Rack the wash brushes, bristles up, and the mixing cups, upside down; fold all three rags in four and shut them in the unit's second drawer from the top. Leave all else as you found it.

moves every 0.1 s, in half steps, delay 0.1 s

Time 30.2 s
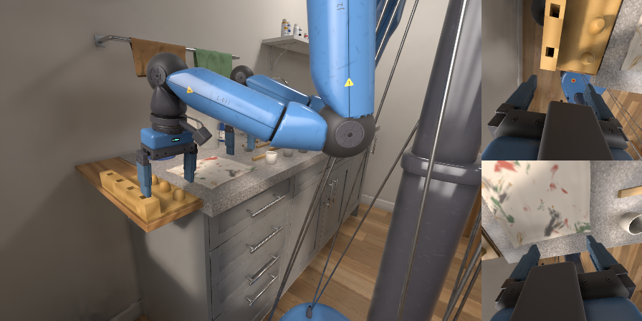C518 R502554436500600500567500575094e579518429 L461555365489599511568500574094e544519344

R512502524500476500500 L485474525504500504500
R512502533500468500491 L478468532507498507500
R513502537500466500500 L476466536507498507500
R513502537500466500496 L478466538507500507500
R513502537500466500500 L479466539507500507500
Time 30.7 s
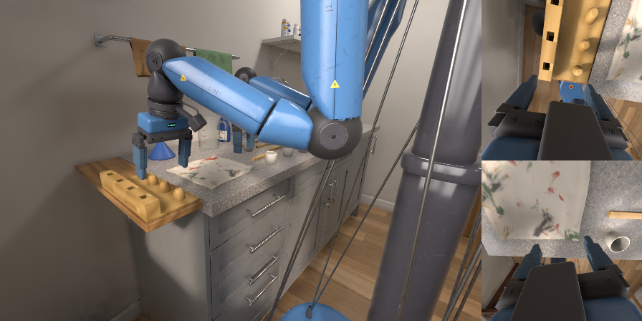C518 R505555444500600499546500589081e580518430 L456548372483597515567500574094e539519344

R514502539500466500496 L482468539507500507500
R516502537500466500500 L489470541505500506500
R517502536501466499497 L493470542505500506494
R516502537503466500500 L497472544505500506500
R516502537501466501496 L502474545506500503490
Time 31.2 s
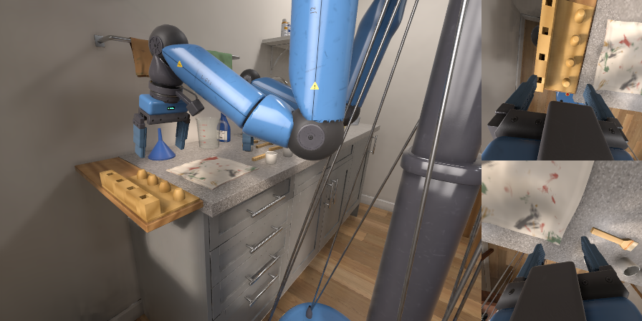C518 R509555455500600500511500599074e583519432 L452538385477595521567500574089e531520345

R516500537500466500500 L506476547504500502500
R515500536500466500496 L509478547503500503495
R513502537500466500500 L510480548504500504500
R515504536501466499497 L513482548504500504496
R516502537501466499500 L513480548
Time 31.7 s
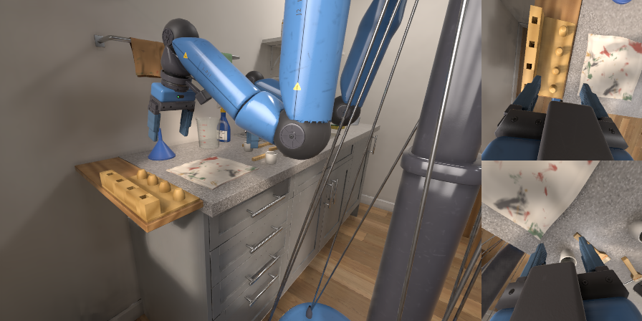C518 R513556465500600499478501597063e584519434 L454533398473593524567500575075e527520347

R517502536500466500496 L513478548503500503495
R516502537500466500500 L514478550504500502500
R516502537500464500496 L514478550504500502496
R516502537501464501500 L513480548503500503500
R515502536501466501497 L511480550503500503496
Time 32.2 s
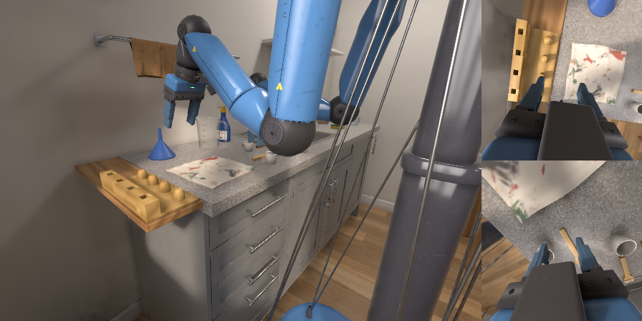C518 R517557475500600499449501586055e584519436 L458527411471592526566500575066e522520351

R515502536501466499500 L513480548503500503500
R513502534501468499500 L511480547503500503500
R512502527500474500500 L510486537504502502500
R508500517500482500500 L508490526
R504500507 L505494511501500501500
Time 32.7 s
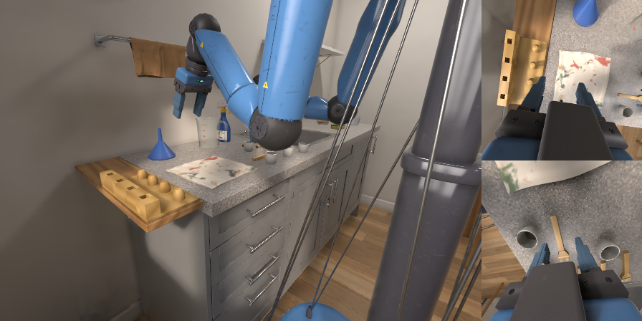C518 R521558484500600499427501568052e584518438 L460523423469591528567500574062e518519358

R501498501500498500503 L501496501500500500503
L499500499500500500500
L499500499
R500500500
R500500500500500500495 L500500500500500500495
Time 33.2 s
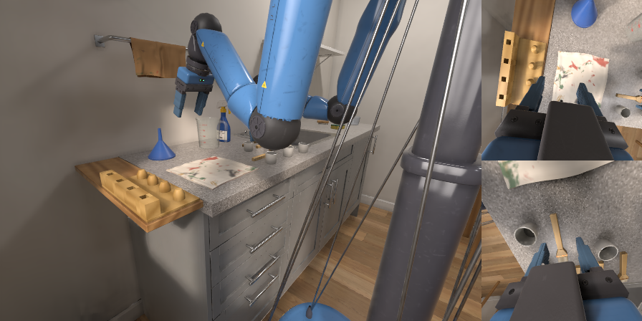C518 R521557484500600499425501567055e583518439 L461522424469591528567500575065e518519359

hold
hold
R502508496500502500488 L501498499500500500505
R503516492
R505528490501502501492
R506540489
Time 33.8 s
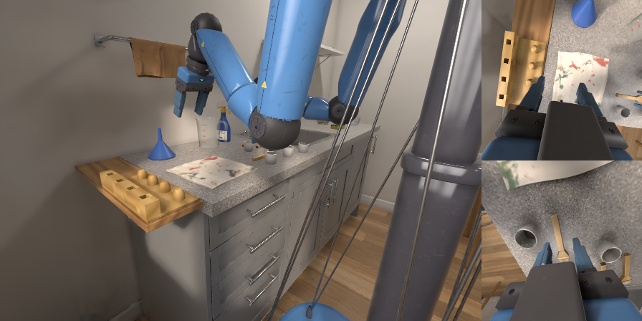C518 R521560483500600500426500567036e584518438 L461522424469591528567500575061e518519359

R506546489501502499500
R504544493
R503534497
R501524499
hold
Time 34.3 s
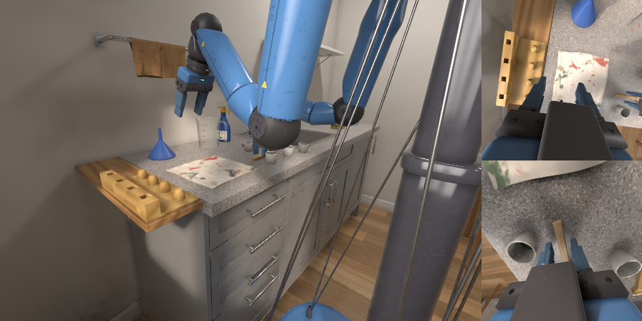C518 R522571481501600500427500568035e587519435 L461522424469591528567500575060e518519359

L500500500
R500500500
hold
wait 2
R500500500
R500502500
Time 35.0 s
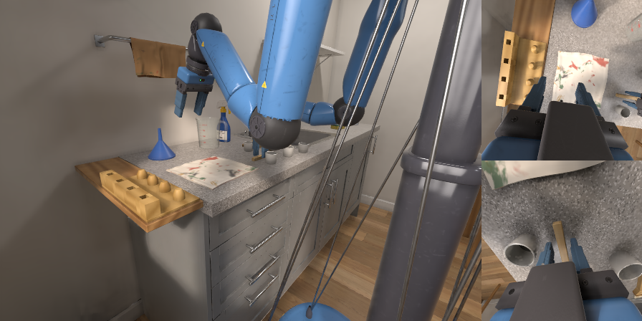C518 R522572481501600500427500568035e588519435 L461522424469591528567500575060e518519359

R499506499
R499506499
R500504500
R500504500
R500506500499500501500
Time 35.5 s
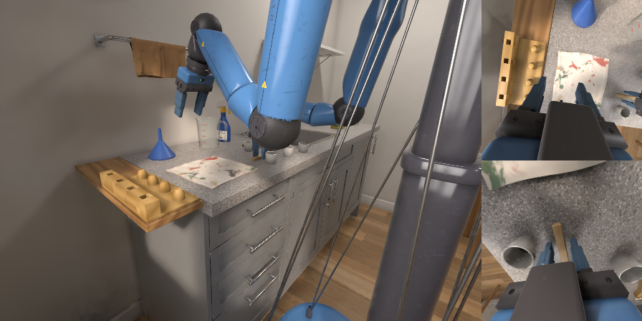C518 R522573481500600500427500568035e588519435 L461522424469591528567500575060e518519359

R499506499
R499506499
R500504500
R500504500
R500500500
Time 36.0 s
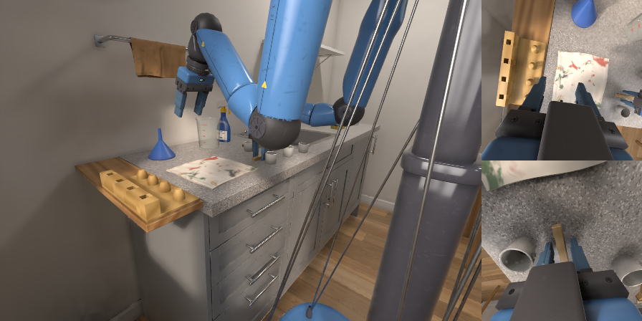C518 R522575481500600500427500568035e588519435 L461522423469591528567500575060e518519359

hold
hold
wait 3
R503498500
R503496500500500500465
hold
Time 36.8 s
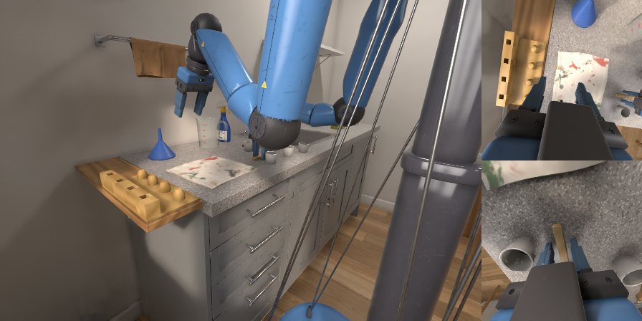C518 R522575481500600500427500568035e588519435 L461522424469591528567500575060e518519359

hold
hold
hold
hold
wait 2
R500484500 L503500500
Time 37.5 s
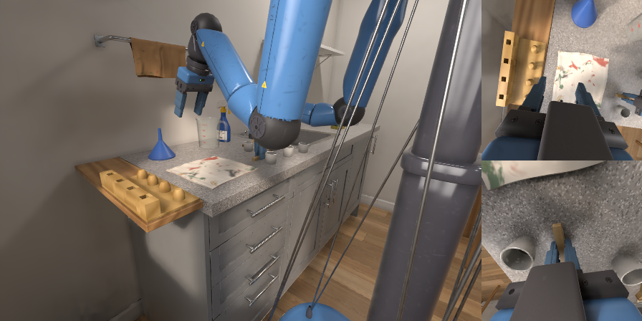C518 R522574481500600500427500568015e588519435 L461522424469591528567500575060e518519359

R500466500
R497448500497504500500 L504500502
R496440498494510500500 L507500502
R494450497489514500500 L508500503
R492464494486518500500 L508500503500500500503
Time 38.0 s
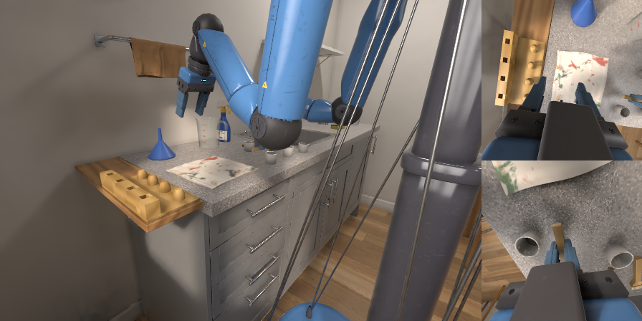C518 R522563481499600497430502572015e586519436 L462522424469591528567500575060e518519358

R489478494484524501500 L508500503
R486488494483528502500 L508500503
R485492492482528501500 L508500503
R485492492482528501500 L508500503500500500494
R485492492482530501500 L506500503
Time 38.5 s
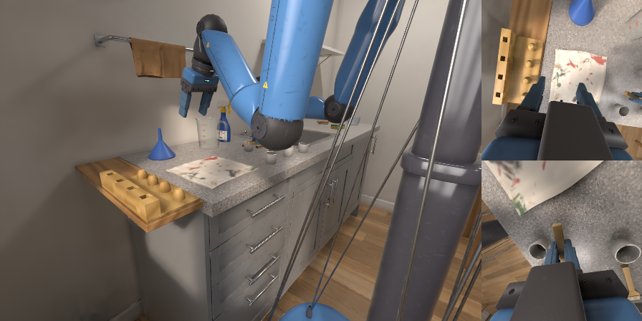C518 R518558479496598480452516586015e581517442 L464522425469591528567500575063e519519358

R485494492480530502500 L506500503
R485494492480530502500 L507500504500500500504
R485494495482530501500 L508500503
R485494495482528501500 L507500502
R483492494482528501500 L507500502
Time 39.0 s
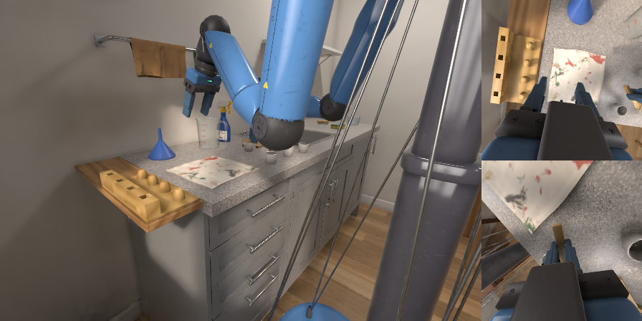C518 R514556477488593466475530592015e580517444 L466523426469591528567500575057e519519358

R483492494482530501500 L508500503
R483492494482530504500 L508500503500500500503
R485492495482528504500 L506500503
R485492495482528501500 L506500503500500500495
R483492497482530501500 L508500503
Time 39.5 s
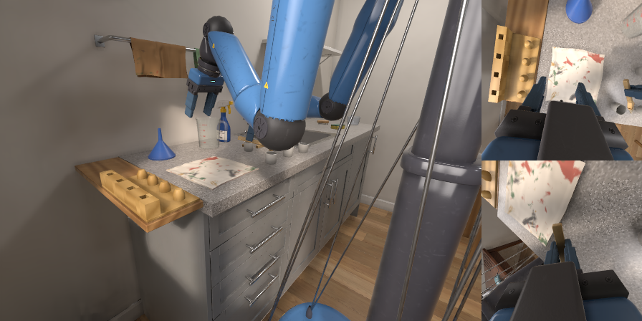C518 R509554476475586455500547589015e580516446 L468523427469591528567500575060e520519358

R483494497480530502500 L508500503
R485494495480530502500 L507500502500500500505
R485492495482528501500 L507500502500500500506
R483490497483528502500 L508500503
R483492497482530501500 L508500503
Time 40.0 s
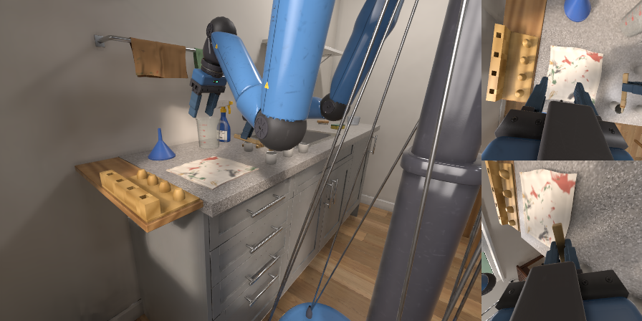C518 R504552475461577449523562575015e581516446 L470523428469591528566500575054e520520358

R483492497480530502500 L508500503
R483492497480528502500 L508500503
R485492495480526499500 L507500504
R486492494480524497500 L506500503500500500503
R486494491478522494500 L506500503
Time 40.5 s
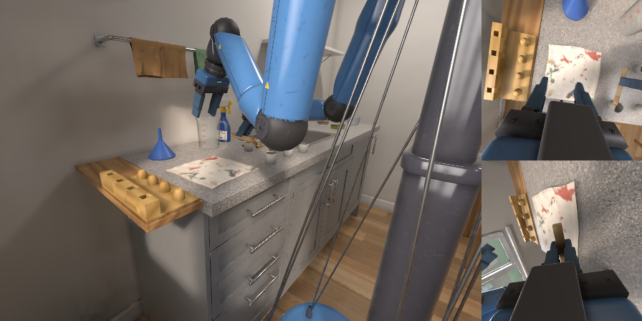C518 R500550474447567448541574554015e584517444 L472523429469591528566500575054e521520358

R488496490473518492500 L506500503
R488496487472514491500 L507500504
R488496487472512488500 L507500504500500500494
R489494486471510486500 L507502504
R488494484469508485500 L508502503
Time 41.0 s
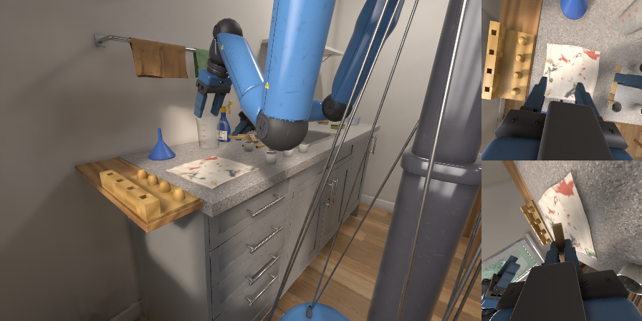C518 R496549470445558440555579526015e583517445 L474523430469591528567500575057e521520358

R489494486469510485500 L508500503500500500504
R490494487471510486500 L508500503
R492494486471510486500 L508500503
R492494486469510485500 L508500503
R490494487469510488500 L506500503
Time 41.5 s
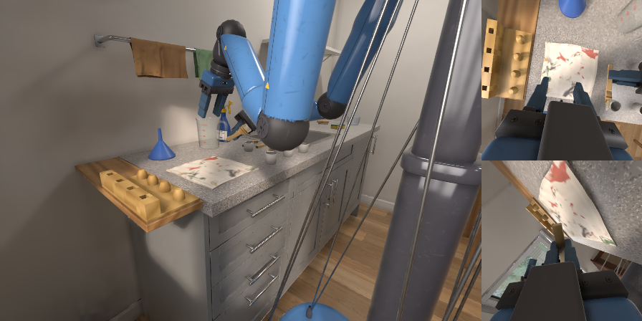C518 R493548466447546429569572495015e579515449 L476524431468591528566500575051e521520358

R489492488469510488500 L506500503501500499503
R488492487469510485500 L507500502
R488494484471510486500 L508500500
R489494486471510486500 L507500502500500500497
R490494487471510486500 L508500503
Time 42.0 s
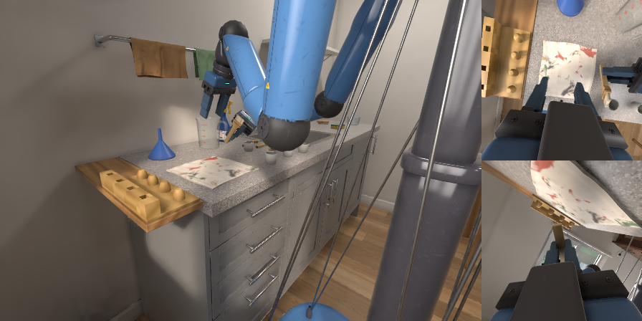C518 R490546462445533423575559471015e577515450 L478524431469591528566499575054e522520358

R489494488471510486500 L508500503
R488494487468510486500 L507500502500500500494
R488492487468510486500 L507500502
R489492488471510486500 L507500502
R489494488471510486500 L508500503
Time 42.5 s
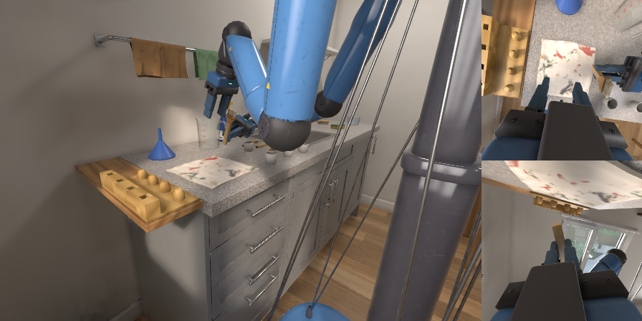C518 R487544459441518421578537450015e576514450 L480524432469591528566499575048e522520358

R488494487471510486500 L508500503
R488494487471510486500 L507500504500500500503
R485496484472508488500 L508500503
R479496478475508488500 L508500503
R471496469479506489500 L506500503
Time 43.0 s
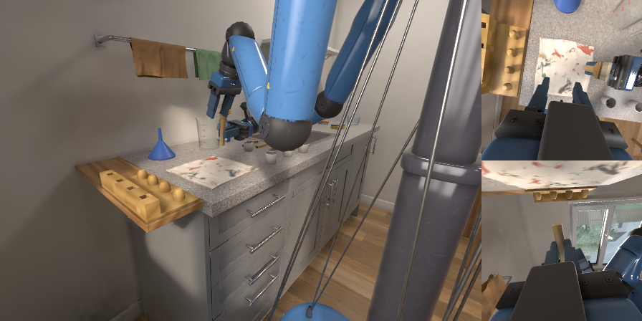C518 R483543455436505423577510437015e576515449 L482524433469591528566500575048e523520358

R462498456486506494500 L506500503500500500503
R455498449492504497500 L507500502500500500494
R462498456496502498500 L504500502
R471496469 L504500502
R486498483
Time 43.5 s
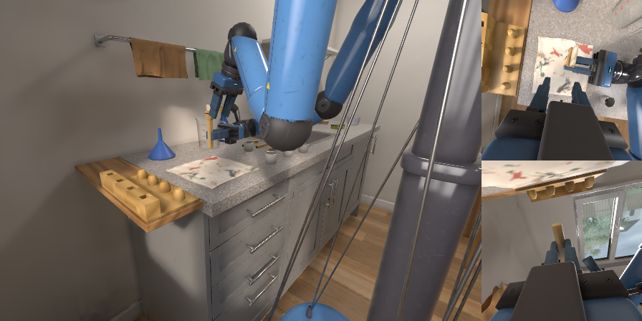C518 R472543443433500425575500433015e574515444 L483524434469591528566500575045e523520358

hold
hold
hold
hold
R499500499499500499500
hold
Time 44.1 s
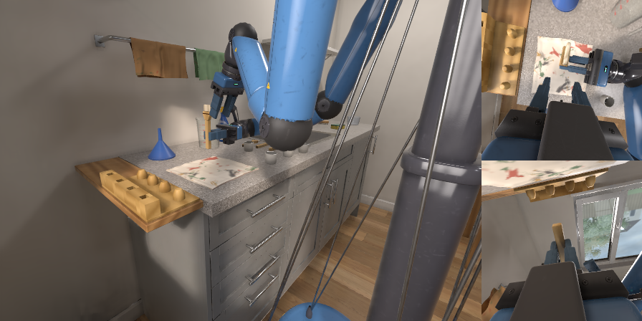C518 R472543442433500426574500433015e574515444 L484524434469591528566500575045e523520358

R500498500
hold
L499500501
L494502505
L488504511500500500503
L481508518
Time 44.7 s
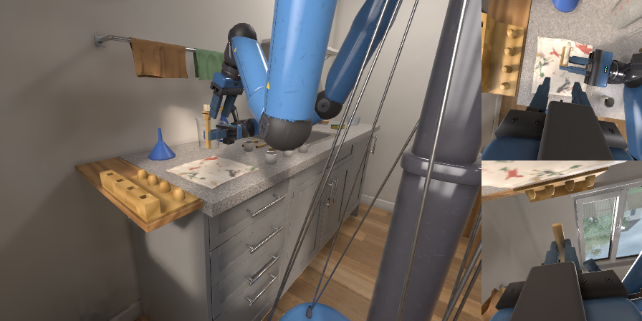C518 R472542442433500426574499433015e574515444 L483525435469591528566500575045e523520358

L472512523
L470514526500502500494
R500500500 L471514527500502500493
L470512526
L471510525
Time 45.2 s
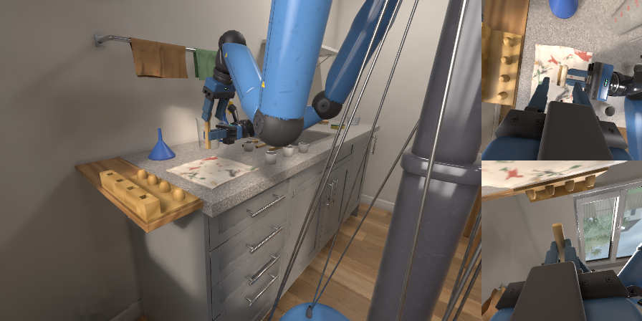C518 R472543442433500426574499433015e574515444 L475528442469591528567500574048e519518365

L477508519
L484506512
L493502507
L499500501
hold
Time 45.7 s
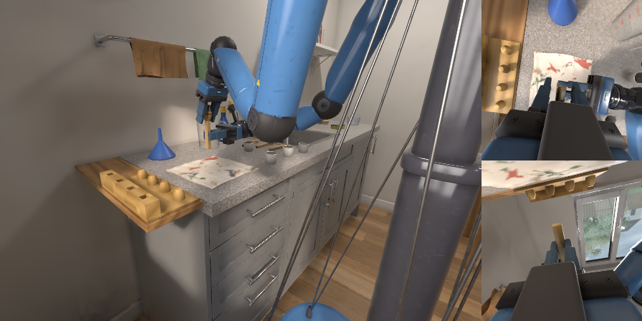C518 R472543442433500426574499433015e574515444 L470530446469591528567500574041e517518367

hold
L500500500500500500460
L500500500
hold
hold
hold
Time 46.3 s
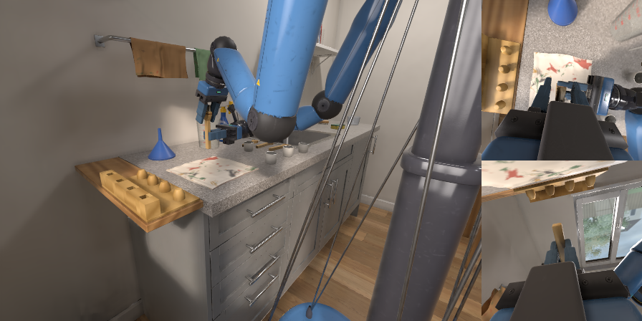C518 R472543442433500426574499433015e574515444 L470530446469591528567500574038e517518367

hold
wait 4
R500500500500500500520
hold
hold
hold
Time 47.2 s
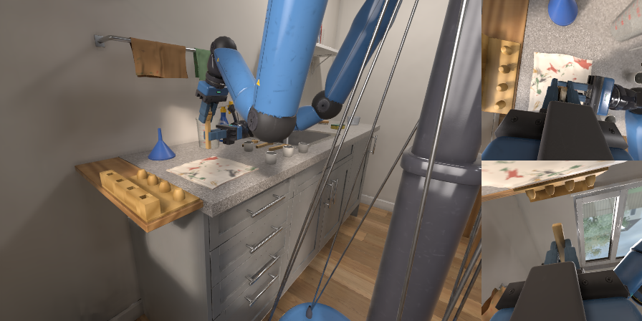C518 R472543442433500426574499433017e574515444 L470530446469591528567500574018e517518367

hold
hold
R505500506 L499498496
R516500517501500501500 L496498493
R530500535504498502500 L490500490
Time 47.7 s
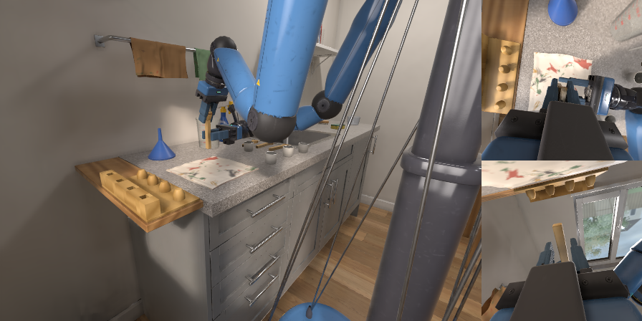C518 R473543443433500426574499433035e574515445 L470530445469591528567500574018e517518367

R541500549507498502500 L485500484
R541500552513498505500 L481498482
R536502543518496508500 L481500482
R529504533525494509500 L479500481
R521506525529494511500 L478500480
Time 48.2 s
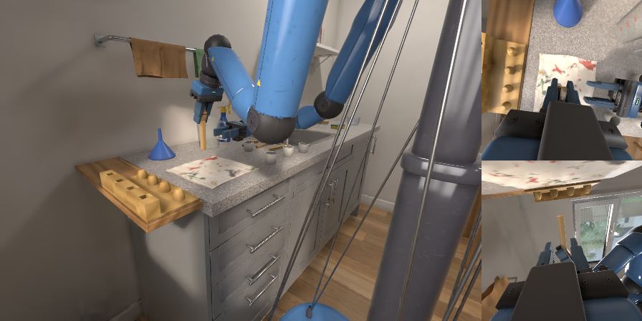C518 R482543455435504424576509435035e576515448 L466530441469591528567500574018e517518365

R516506520532492511500 L478500480
R516508517532492511500 L478500482
R515508519532494511500 L478500482
R515506519532494511500 L478500482
R515504519534492512500 L479500484
